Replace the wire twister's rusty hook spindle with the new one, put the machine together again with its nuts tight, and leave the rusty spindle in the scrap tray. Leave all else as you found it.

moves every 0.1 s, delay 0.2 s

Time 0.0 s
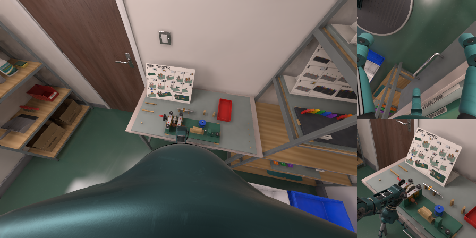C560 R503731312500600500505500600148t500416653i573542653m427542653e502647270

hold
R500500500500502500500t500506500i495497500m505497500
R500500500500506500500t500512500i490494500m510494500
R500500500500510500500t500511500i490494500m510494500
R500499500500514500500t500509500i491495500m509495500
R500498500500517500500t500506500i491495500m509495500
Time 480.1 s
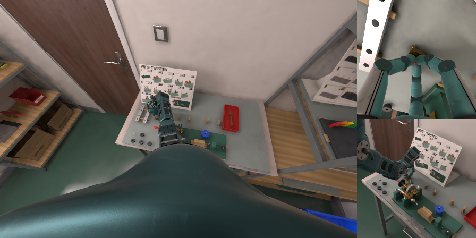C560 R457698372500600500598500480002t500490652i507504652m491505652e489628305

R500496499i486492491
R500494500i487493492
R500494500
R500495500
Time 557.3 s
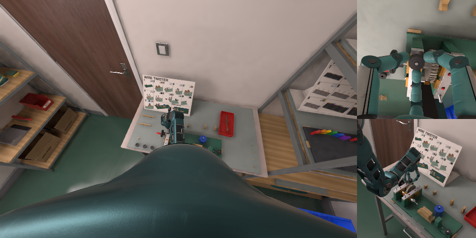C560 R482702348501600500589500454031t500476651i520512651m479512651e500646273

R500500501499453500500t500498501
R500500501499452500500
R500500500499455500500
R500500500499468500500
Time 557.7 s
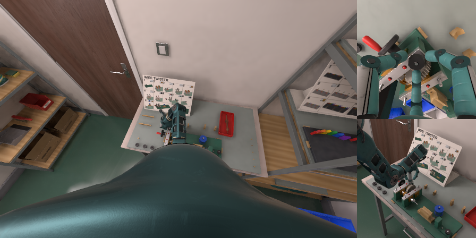C560 R482702349500600501597500523036t500473652i523513652m477513652e501642285

R500500500500482500500
R500500499500492500500
hold
hold
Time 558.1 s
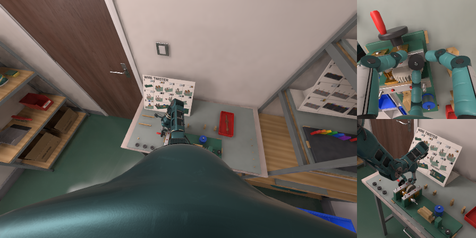C560 R482702348500600500580500560037t500473653i523513652m477513652e499638293

Rt500503500i499499501m501499501
R500500501t500505500i497498501m503498501
Rt500505500i496498500m504498500
Rt500505500i495497500m505497500
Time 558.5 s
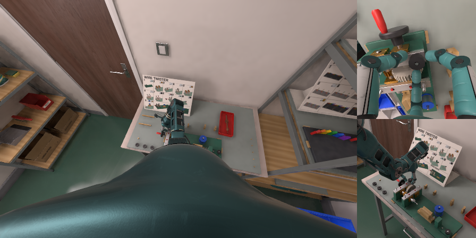C560 R482702348500600500579500561035t500475653i523513652m477513653e499638293

Rt500503499i495497498m505497498
Rt500514493i483490490m518490490
Rt500522488i473485482m526485482
Rt500522488m526485483
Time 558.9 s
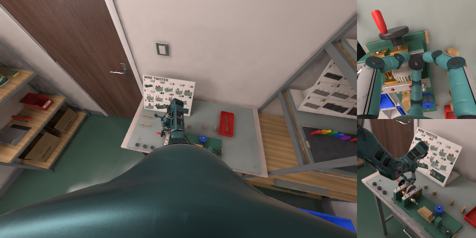C560 R482702348500600500579500561026t500478653i518511652m482510652e499637294

R501499500500503500500t500526485i469482477m531482477
R501499500500517500500m532482476
R501498500500533500500t500527483i467481474m533481474
R501498500500540500500t500530481i465480471m536479470
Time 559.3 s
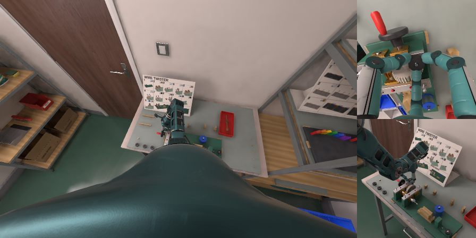C560 R482702348500600500582500557022t500481651i516509651m483510651e500638293

R501499500500542500500
R501498499501542500500t500530481i464479470m537478469
R501498499501542500500
R501498499501542500500
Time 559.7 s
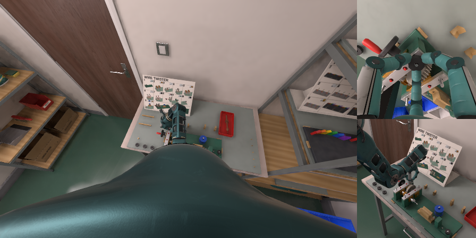C560 R482702349500600499600500502021t500481651i516509651m483510651e501642285

R501498499501542500500
R500498499501542500500
R500498499501543500500
R500498499501543500500
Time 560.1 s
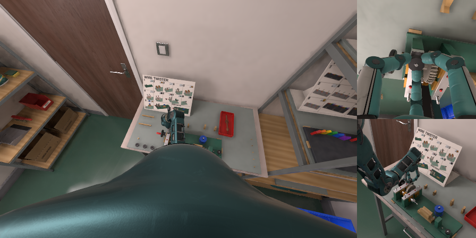C560 R482702349501600500583499444021t500481651i516509651m483510651e500646274

R500498499501539501500t500523487i472484480m530483479
R499498499501525501500t500508497i489494495m511493495
Rt500499500i500500501m500500501
Rt500499500i501500500m499500500
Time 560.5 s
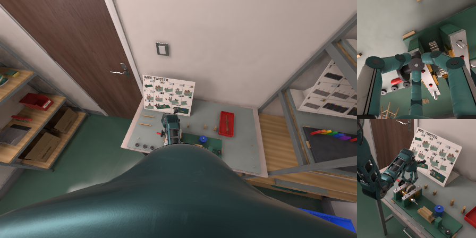C560 R482702349500600500538500408021t500481651i516509651m483510651e499648267

Rt500499499i501500499m499501499
Rt500499499i501500499m499501499
R500500500t500498499i501501499m498501499
Rt500498500
R500500500500497500500t500499500
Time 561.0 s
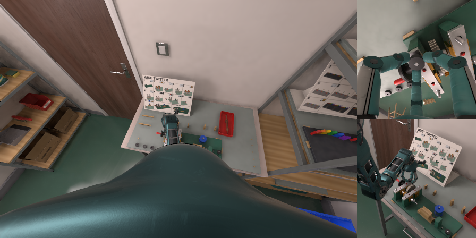C560 R482702349500600500535500406027t500478651i519511652m481511651e499648267

R500500500500481499500
R501500500499463499500
R501500500499454500500i501501500
R501500501500452501500t500499501i502501501m499501501
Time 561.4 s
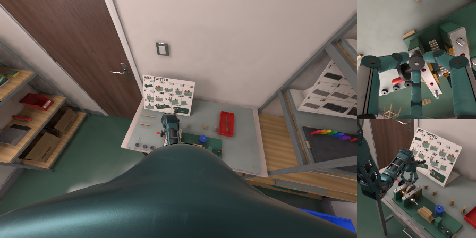C560 R482702349500600500546500411030t500477651i520511651m479512651e499648268

R500500501500452501500t500498501i503501501m498501501
R500499500500452500500t500497501
R500499500500453500500i502501501
R500500500500453500500
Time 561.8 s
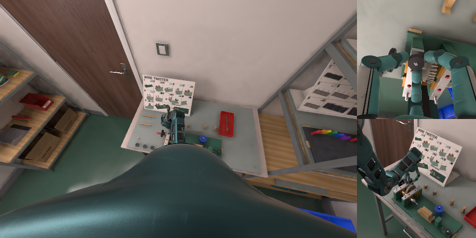C560 R482702348500600500592500462033t500476652i521512652m478513652e500645276

R500500501500452500500m499501501
R500500501499455500500
R500499501499468500500
R499499500499482500500
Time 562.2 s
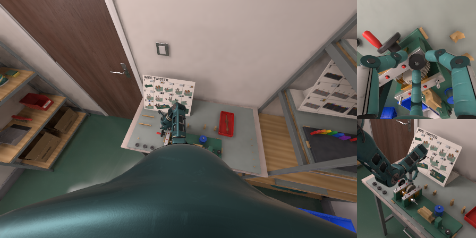C560 R482702348500600501595499532036t500474652i523513652m477513652e500641288

R500500499500492500500
R500500500
hold
Rt500502501i497499500m503498500
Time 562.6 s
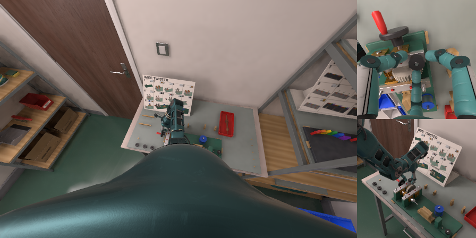C560 R482702348500600500579500561037t500474652i523513653m476514653e499637293

Rt500504501i496497500m505497500
Rt500504500
Rt500506500i495497500m505497500
Rt500505498i494497497m507496497
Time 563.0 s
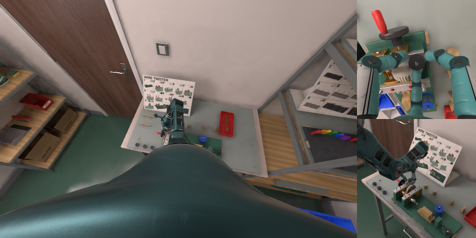C560 R482702348500600500579500561033t500475653i521512653m479512653e499637293

Rt500514493i482490490m519489489
R500500500500503500500t500519489i476486484m525485483
R500499500500517500500t500517492i479488487m522487486
R500498501500533500500t500517491i477487485m524486485
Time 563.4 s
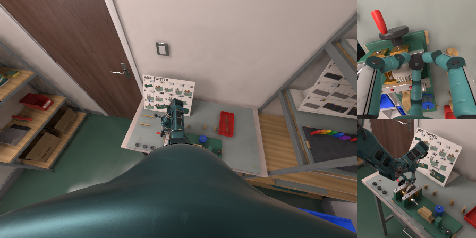C560 R482702348500600500579500561024t500480652i517510652m482510652e499637294

R500499501500540500500t500519490i475485483m525485483
R500499501500541500500m526485483
R501499501501542500500t500522488i471483480m529483480
R501499501501542500500t500525485i468481476m532481476
